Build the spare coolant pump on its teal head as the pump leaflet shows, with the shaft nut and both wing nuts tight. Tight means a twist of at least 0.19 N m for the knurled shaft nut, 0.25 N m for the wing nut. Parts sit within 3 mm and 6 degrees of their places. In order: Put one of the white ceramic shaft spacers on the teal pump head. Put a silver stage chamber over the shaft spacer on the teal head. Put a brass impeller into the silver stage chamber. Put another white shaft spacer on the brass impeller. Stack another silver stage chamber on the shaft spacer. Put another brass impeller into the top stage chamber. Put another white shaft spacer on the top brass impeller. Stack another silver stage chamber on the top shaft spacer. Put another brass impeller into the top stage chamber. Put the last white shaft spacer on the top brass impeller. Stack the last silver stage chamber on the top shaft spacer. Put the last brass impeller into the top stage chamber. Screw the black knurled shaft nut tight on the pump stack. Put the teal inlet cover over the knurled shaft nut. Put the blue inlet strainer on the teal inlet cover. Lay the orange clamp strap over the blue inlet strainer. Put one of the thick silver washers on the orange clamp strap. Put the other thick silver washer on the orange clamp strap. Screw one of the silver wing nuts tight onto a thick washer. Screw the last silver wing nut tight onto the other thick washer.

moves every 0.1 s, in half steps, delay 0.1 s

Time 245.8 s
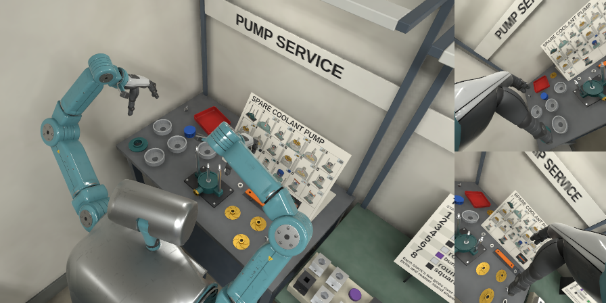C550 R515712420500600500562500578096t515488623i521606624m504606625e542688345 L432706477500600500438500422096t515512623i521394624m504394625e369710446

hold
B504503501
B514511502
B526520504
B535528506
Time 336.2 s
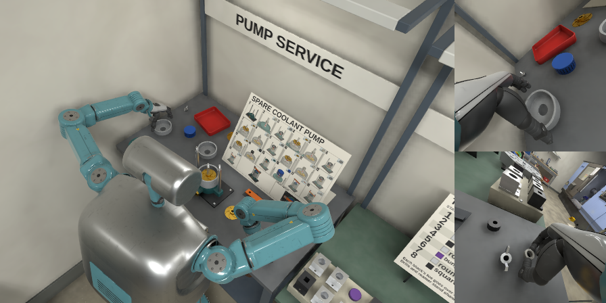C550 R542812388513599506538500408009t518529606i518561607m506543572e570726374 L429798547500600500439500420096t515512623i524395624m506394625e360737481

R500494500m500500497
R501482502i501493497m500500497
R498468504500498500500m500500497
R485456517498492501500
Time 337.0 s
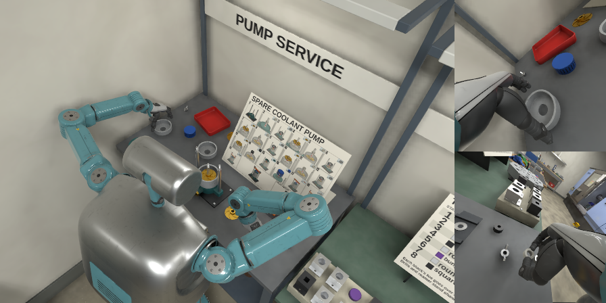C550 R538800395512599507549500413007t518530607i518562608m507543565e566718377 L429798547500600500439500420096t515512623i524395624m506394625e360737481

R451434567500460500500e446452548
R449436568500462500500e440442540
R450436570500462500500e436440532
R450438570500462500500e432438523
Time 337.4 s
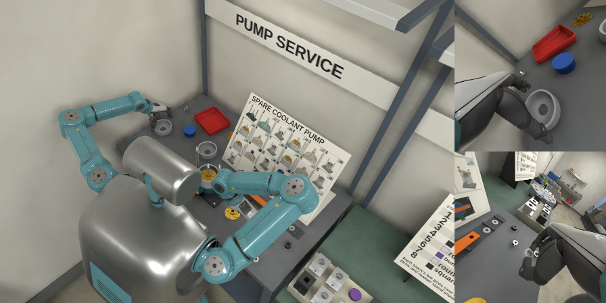C550 R527785409510599510571500430008t518530607i518562608m507544563e555707387 L429798547500600500439500420096t515512623i524395624m506394625e360738481

R450438570500462500500e434442516
R449438571500462500500t499502498i501494497m500501500e443458515
R448438569501460502500t499500499i501495498e454476516
R449442571501460502500i501496498m500500501e460484517
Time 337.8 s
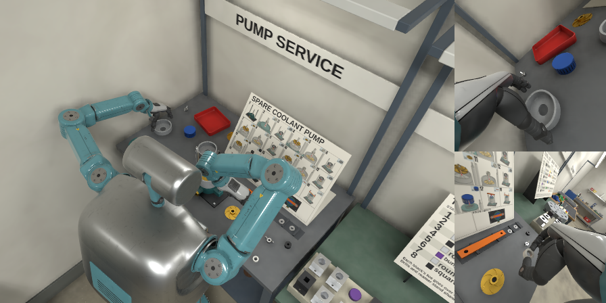C550 R516772424507599512588499452008t518530607i518562608m507545563e541695392 L429798547500600500439500420096t515512623i524395624m506394625e360737481

R448444574501462502500i501495498m500499502e458486518
R446450573500462500500t499502499i501495498
R447454572502464499500t499503498i501494497m500500499
R449464571503466500500
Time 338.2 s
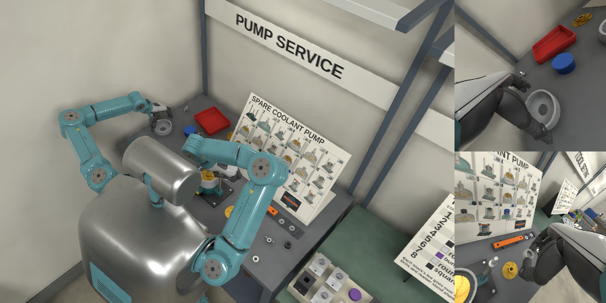C550 R505760439503599513598500479009t518529607i518561608m507544565e532693396 L429798547500600500439500420096t515512623i524395624m506394625e360738481

R451476567501468502500t500504498i501493497e468514530
R456492560501472502500e472520532
R464506554501476502500
R469522545503476500500
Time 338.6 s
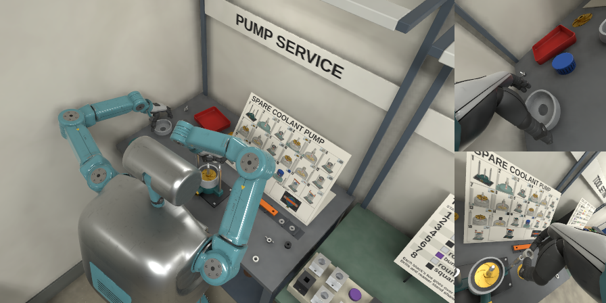C550 R494755453500599513600500502008t518530607i518561608m507545563e524695402 L429798547500600500439500420096t515512623i524395624m506394625e360737481

R474536535502478499500e493532526
R481552525500478500500e508546529
R489562519501476502500e518550526
R493556511501482502500e518542519
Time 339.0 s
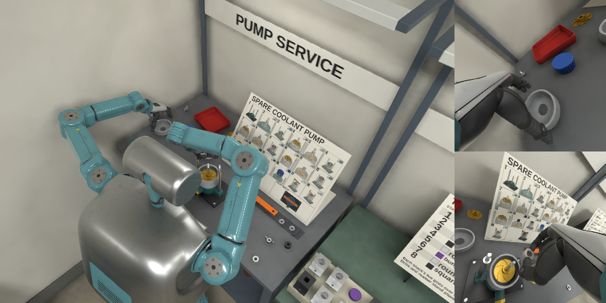C550 R489762461498599513598500518008t518530607i518561608m507545563e522702408 L429798547500600500439500420096t515512623i524395624m506394625e360738481

R497540502e512536516
R498522501e506524511
R500508500
hold
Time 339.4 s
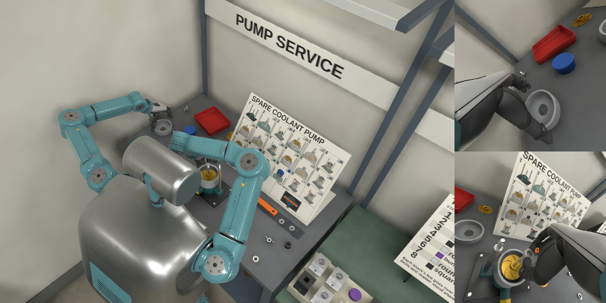C550 R488771463496599513596500526008t518530607i518561608m507545563e525709412 L429798547500600500439500420096t515512623i524395624m506394625e360738481

hold
hold
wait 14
R502508499 L501512502t500493501i500506501m500502500
R504514499t499505497i502491495 L500522503t500490501i499509501m500505500
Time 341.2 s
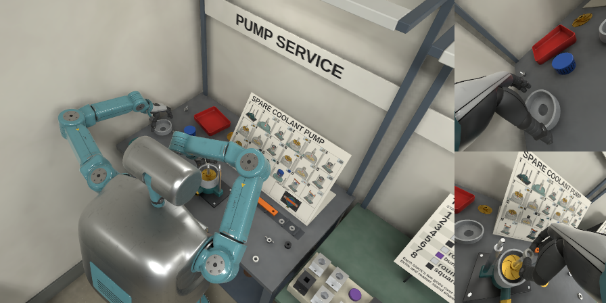C550 R488771463496599513597500526008t518530607i518561608m507545563e525709412 L429798547500600500439500420096t515512623i524395624m506394625e360738481

R504520499t499506497i502490495 L500530503i500508501
R502522499t499506496e507526509 L500528500t500494500i500506500m500505500
R500524500e510530510 L500518500t500493500i500501500m500505500
R500524500e507528509 Lt500498500m500505500
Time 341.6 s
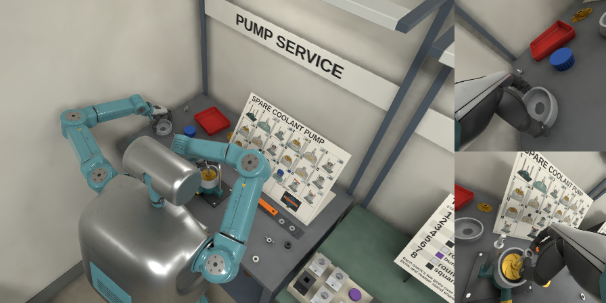C550 R488774462496599513597500526008t517530607i519561608m507545563e526712413 L429803547500600500439500421086t516503624i524403625m506399625e361739482

R500530500e503524508 L500502500m500505500
R500536500e507534509 Lt500492501i500506501m500502500
R500542500e510550513 Lt500485501i500509501m500505500
R500544500e511554511 Lt500479500i499511501m500507500
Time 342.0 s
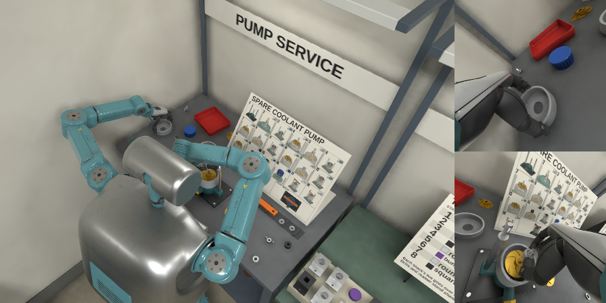C550 R488781463496599513597500526008t517530607i519561608m507545563e527718415 L429804547500600500439500421084t516502624i524403625m506402625e361739482

R498536501e509546508 Lm500508500
R498522501e502530506
R500510500e506514501
hold
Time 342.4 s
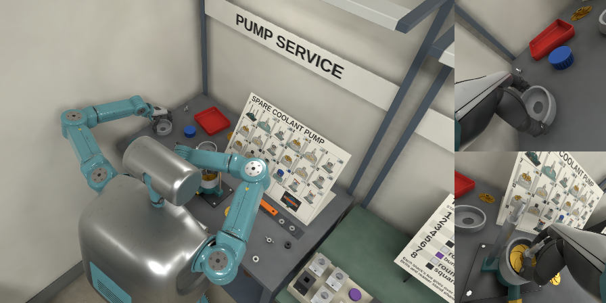C550 R488788463496599513597501526008t517530607i519561608m507545563e528728417 L429804547500600500439500420082t515500624i524404625m506402625e361739482

hold
hold
Rt500503498i501495497 L500498500
R500500500500502500500t500499500i500499500 L500492500
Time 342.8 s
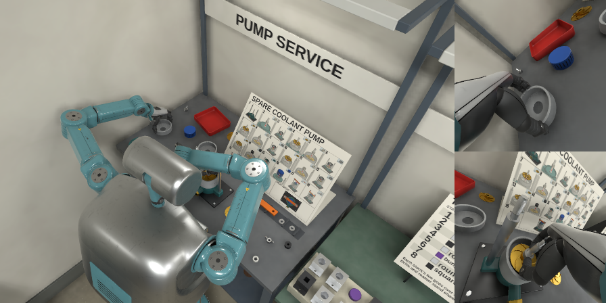C550 R488788462496599513597501526008t517530607i519561608m507545563e529729417 L429804547500600500439500420082t515500624i524404625m506402625e361739482

Ri500501500 L500480500
R500498500500498500500t500498500i500502500 L502466496
R500486500t500498500i500502500 L507450479
R500470500t500497500i500503500 L515436460
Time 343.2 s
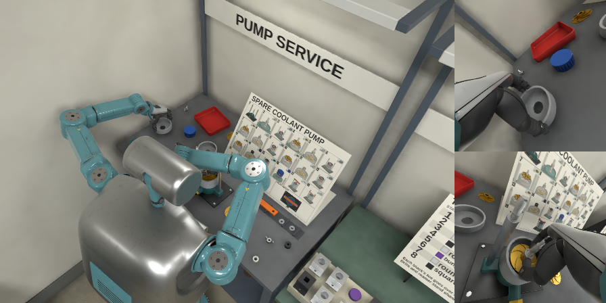C550 R488788463496599513597500526010t518529607i519563609m507545563e529728417 L429801547500600500439500420082t515500624i524403625m506402625e360738481

R500442500t499494500i499507499m500499504 L521428443502502499500
R500422500t499496499i498506499m500500506e499446486 L526424429
R502412499500504500500m500500506e487416477 L528426419499502498500e490494490
R502414493500510500500i499501500m500500506e481412472 L530428415497504500500e489488493
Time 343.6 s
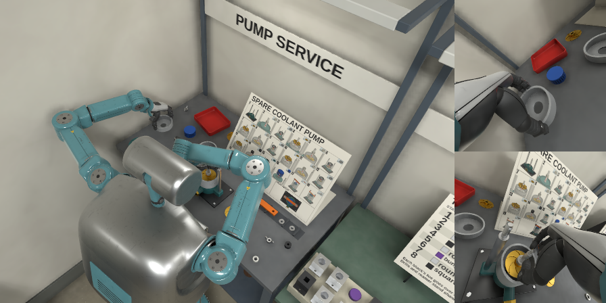C550 R488777463496599513596500526018t517523607i518569608m507544567e528722415 L433786536500600501439501421082t515500624i524403625m506402625e356737478

R506426488500518500500m500499505e480428475 L532430414e496484495
R510442480497524500500e484446477 L532432414498502501500e501478502
R516456472497526500500m500500502e491458479 L533434413498504501500
R520466464497526500500e500464477 L532434411
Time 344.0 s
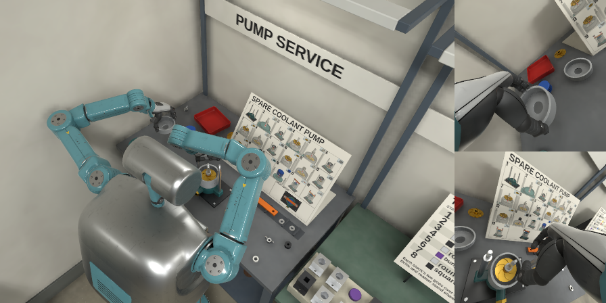C550 R490762460498599513599500515019t517523606i517570608m507543573e525706410 L439771518500600500437501422082t515500624i524403625m506402625e355734476

R527476453497528500500e506462472 L532434411
R530486444497532500500e513472474 L535434412500504500500
R535494437497536500500e523484477 L535434412
R538502435496536501500e523480471 L536436413
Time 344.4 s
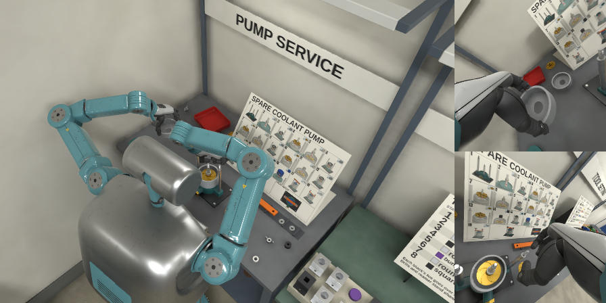C550 R495756451500599512600501494019t517523606i517570608m507544574e526698404 L446757499500600501436501423082t515500624i524403625m506402625e358727478

R538508435496536501500e515464460 L539436413497504500500
R536514433496536501500e508460458 L540434412e557436508
R536518433496538501500e514472463 L544436414e567436508
R538520435496538501500 L550438418498502501500
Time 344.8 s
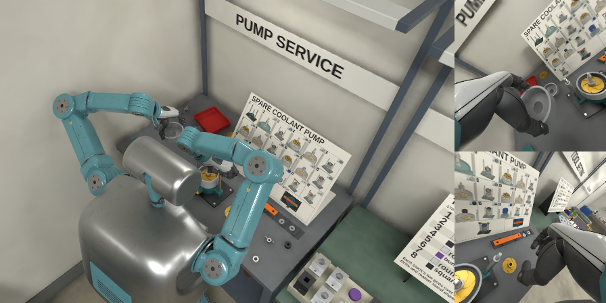C550 R503758436503600510595501468019t517523606i517570608m507544574e530692396 L453744481501600501434501425082t515500624i524403625m506402625e368714480

R537524438496536501500 L556440425498504501500
R536526436496536501500 L559446433e580442495
R535526437496538501500 L560458450499502498500e579458497
R536526439497538502500 L562474469499502498500
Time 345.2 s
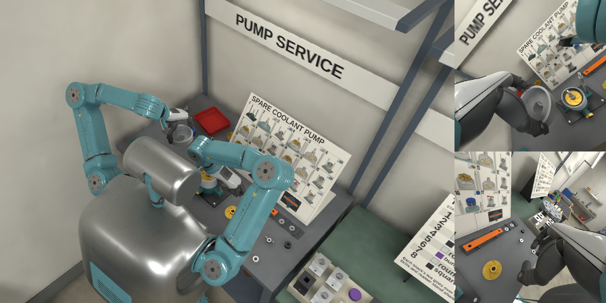C550 R510763423504600506582500443019t517523606i517570608m507544574e537691390 L465731465500600500433500426082t515500624i524403625m506402625e384700479

R536528439497536502500 L565492489
R536528436497536502500 L565512502500502500500
R535528437497536502500e537506460 L559540510500504500500
R536528439497536502500 L549564510t502481500i500511501
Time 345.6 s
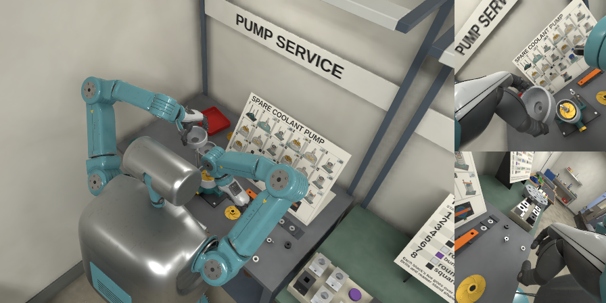C550 R518768409503600504564501423019t517523606i517570608m507544574e546693383 L478729461500600500432500427082t515500624i524403625m506402625e398695479

R535530437497538502500 L533584507
R535532437497538502500e554532450 L525596506502502499500e523530523
R536532439497536502500 L517600502e520530520
R534532440498536504500 L510594500499502498500e518532519
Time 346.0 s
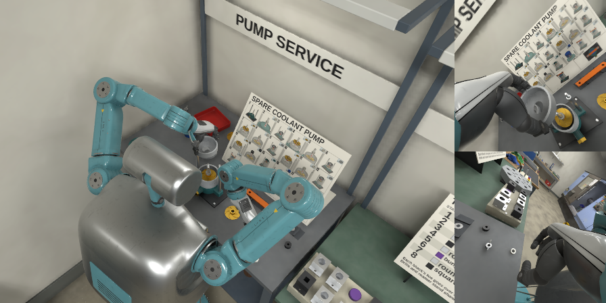C550 R525775396502600501541500409019t517523606i517570608m507544574e556697373 L486746463500600500431500428082t516500624i524403625m506402625e406700483

R531532445500534503500 L504572499499502498500
R527532451498530501500 L500548500
R520530464498520501500 L498522501
R513526477e520528480
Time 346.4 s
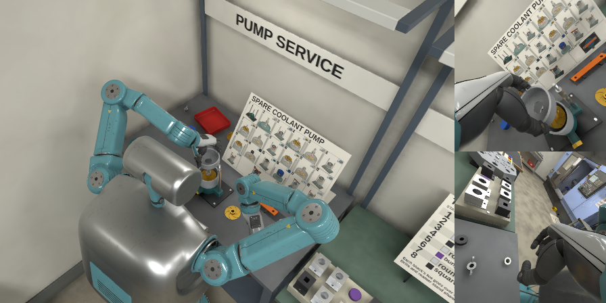C550 R532782384500600500517500401019t517523606i517570608m507544574e564703360 L488762463500600500430500429082t516500624i524403625m506402625e409706486

R505514491e511520494 L500498500t500481500
hold
R500500500
hold
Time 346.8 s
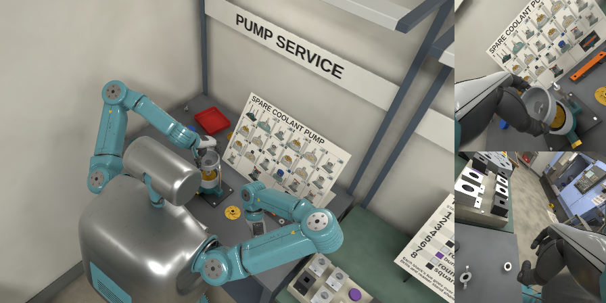C550 R534785381500600500514500401019t517523606i517570608m507544574e567707357 L488763463500600500430500429082t516500624i524403625m506402625e409707486

hold
hold
hold
Rt501498505i500503506m499500505
Rt501490514i501514515m499502521 L500500500
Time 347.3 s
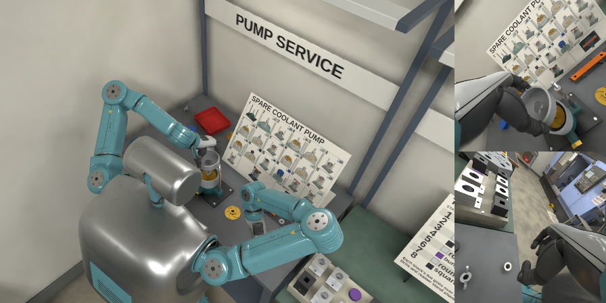C550 R534785381500600500514500401019t517523606i517571608m506543574e567707357 L488763463500600500430500429082t516500624i524403625m506402625e409707486

Rt502477517i503527516m498523542
Rt498469511i506529508m500555543
Rt498476503i505516502m501553527
Rt498488499i504505500m502536508
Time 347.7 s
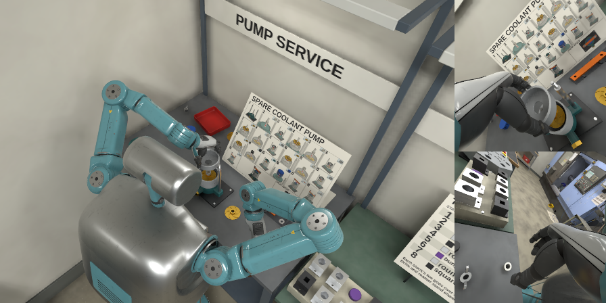C550 R534785381500600500514500401080t517495625i521602625m505580623e567707357 L488763463500600500430500429082t516500624i524403625m506402625e409707486

Rt499496499i502502500m501517500
Ri501502499
hold
hold
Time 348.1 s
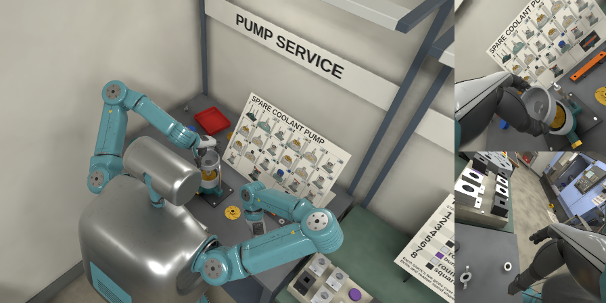C550 R534785381500600500514500401096t515488623i524603625m506606626e567707357 L488763463500600500430500429082t516500624i524403625m506402625e409707486

R500502500t500506501i500499500m500498500 L500510500501500502500
R500504500t500512501i500494500m500492500 L499524498
R500508500t500515501i500492500m500488500 L499544498
R500510500t500512500i501493499m500488500 L500560500498500501500
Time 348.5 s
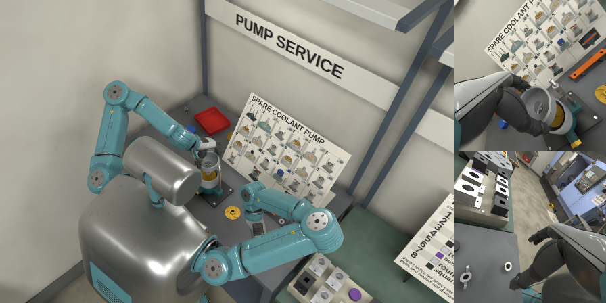C550 R534786381500600500514500401086t515497624i523596627m506601625e567708357 L487766463500600500430500429082t516500624i524403625m506402625e410707487

R500514500t500511500i501492499m500488500 L500562500
R500518500t500512500i500491499m500488500 L500554500e512520509
R500522500t500513500i500489500m500488500 L499538498
R500524500i500488500m500488500e511522507 L499524498
